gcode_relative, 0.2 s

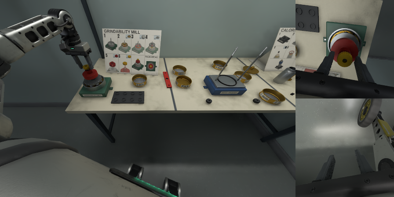R 94 -328 488, 18 11 -98, -50 87 0, 50. L 466 510 972, -1 0 -100, -22 98 0, 50. Base. Camera 113 25 1272, 61 21 -76, 33 -94 0

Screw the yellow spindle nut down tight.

T2 G91 G1 X0.3 Y-0.3 Z-0.2 A0.0 B-0.1 C19.7 S50.4
